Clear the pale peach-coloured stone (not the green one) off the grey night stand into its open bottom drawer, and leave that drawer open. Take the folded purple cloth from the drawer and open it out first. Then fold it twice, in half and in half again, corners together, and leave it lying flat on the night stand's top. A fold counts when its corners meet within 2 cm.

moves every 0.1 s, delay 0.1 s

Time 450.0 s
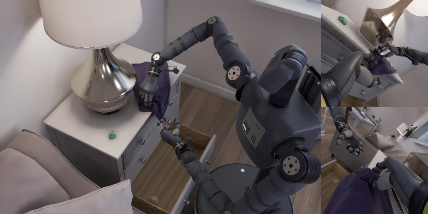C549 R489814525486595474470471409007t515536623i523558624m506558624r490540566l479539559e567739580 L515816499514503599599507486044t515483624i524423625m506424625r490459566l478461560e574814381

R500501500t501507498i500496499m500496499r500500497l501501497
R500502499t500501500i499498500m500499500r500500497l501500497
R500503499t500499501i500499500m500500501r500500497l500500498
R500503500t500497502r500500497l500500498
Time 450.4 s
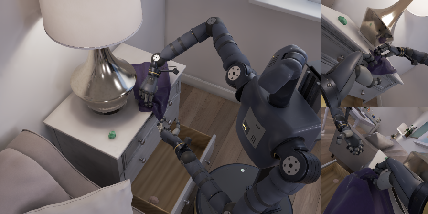C549 R489815525486595474470470409000t516542621i523555624m506553623r490540562l479539555e567739580 L515816499514503599599507486044t515483624i524423625m506424625r490459566l478461560e574814381

R500504500t500496502i500500501m500501501l500501498
Rt499495502r500501499l500501499
Rl500501501
R500503500t499494502r499501502l500500502
R500504501500502500500
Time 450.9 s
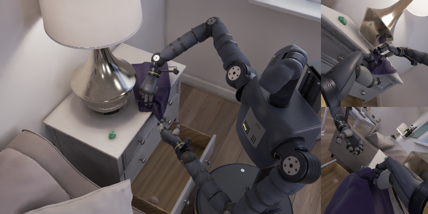C549 R489815525485595474470470409000t516542622i523555625m506554624r490541560l479540554e566739580 L515816499514503599599507486044t515483624i524423625m506424625r490459566l478461560e574814381

R500504502500507499500m500500501r500500503l500499502
R500504504500510499500
R500504505500511499500t499493503r500500502l501499502
R501504504500511499500
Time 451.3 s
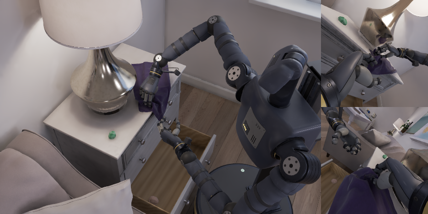C549 R489815526483595475460470413000t516543622i523556625m506555625r490541563l478539557e568738580 L515816499514503599599507486044t515483624i524423625m506424625r490459566l478461560e574814381

R501504505500511500500r500500501
R500505504500511500500m500499500r500500501l500500501
R500504503500511499500t499492502
R500504503501509499500 L499500501
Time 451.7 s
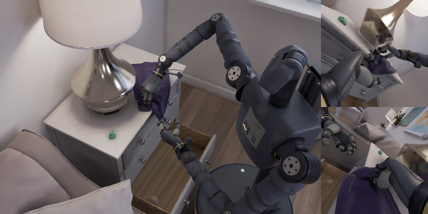C549 R489815527480595477446470421000t516544622i523556626m506555626r490541564l479539558e571734581 L515816499514503599599507486044t515483624i524423625m506424625r490459566l478461560e574814381

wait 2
Ri500498500
hold
Rr500500501
hold
Ri500499499
R499503501t499490503i500502500m500503500l500500501
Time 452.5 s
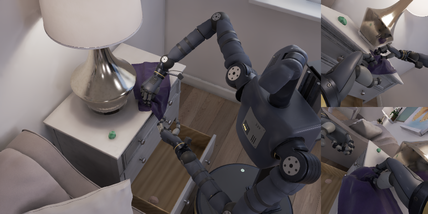C549 R489815528479595479442471424000t516543622i524556626m506554626r490541565l479539558e572733581 L515816499514503599599507486044t515483624i524423625m506424625r490459566l478461560e574814381

R499503500t499488503i500506500m500507500
R498502498501500498500t499488503i500507500m500508500r500499501
R497501497503500497500t498486503
R497501497504500496500t498485503
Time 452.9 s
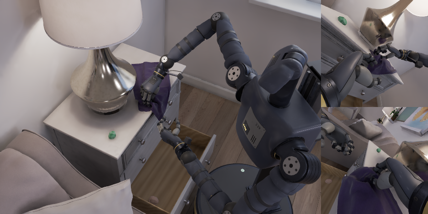C549 R488815527480596479441471424005t516541622i524561626m506560626r490540566l478539559e571733581 L515816499514503599599507486044t515483624i524423625m506424625r490459566l478461560e574814381

R497502497505500495500t498485503
R498503498505500495500t498486503
R499503499504500496500t498487503
Rt499487502
